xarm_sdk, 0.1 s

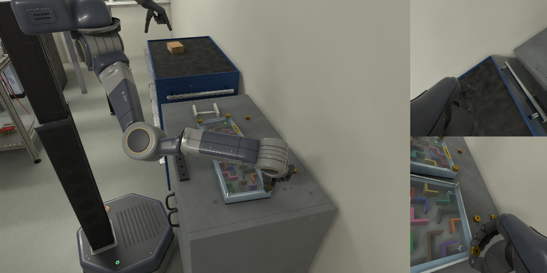R 431 -577 52, 0 0 -100, 84 55 0, 12, tips 15 33 125, 24 59 126, 6 60 125, -10 41 57, -21 41 52. L 401 290 302, 0 0 -100, -99 12 0, 71, tips 15 12 123, 15 -104 124, 6 -44 74, -10 -41 66, -21 -39 60. Base. Camera 17 -979 643, 36 72 -60, 90 -45 0
right.set_servo_cartesian([430.7, -576.7, 52.4, -179.8, 0.0, 123.1])
right.set_gripper_position(102)
right.move_thumb(14.8, 32.9, 124.6)
right.move_index(24.1, 58.7, 125.5)
right.move_middle(6.4, 60.1, 124.9)
right.move_ring(-10.0, 40.5, 57.3)
right.move_little(-21.4, 41.0, 51.9)
left.set_servo_cartesian([401.3, 290.3, 302.1, 179.8, 0.0, -96.9])
left.set_gripper_position(630)
left.move_thumb(15.0, 12.3, 122.8)
left.move_index(15.0, -104.1, 124.2)
left.move_middle(6.2, -43.6, 74.4)
left.move_ring(-9.5, -40.7, 66.0)
left.move_little(-21.1, -39.3, 59.8)
base.move(0.0, 0.0, 0.0)

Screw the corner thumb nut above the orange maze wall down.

right.set_servo_cartesian([431.6, -577.2, 52.5, -179.7, -0.1, 110.1])
right.set_gripper_position(0)
right.move_thumb(16.1, 48.3, 119.8)
right.move_index(22.3, 50.1, 122.9)
right.move_middle(6.1, 53.4, 122.2)
right.move_ring(-9.9, 41.2, 56.7)
right.move_little(-20.9, 40.8, 51.9)
left.set_servo_cartesian([401.6, 290.4, 302.3, 179.8, 0.0, -96.9])
left.move_thumb(15.0, 12.5, 123.4)
left.move_index(15.0, -105.8, 124.3)
left.move_middle(6.2, -43.7, 74.7)
left.move_ring(-9.5, -40.8, 66.0)
left.move_little(-21.3, -39.3, 59.6)
base.move(-0.1, 0.1, 0.0)
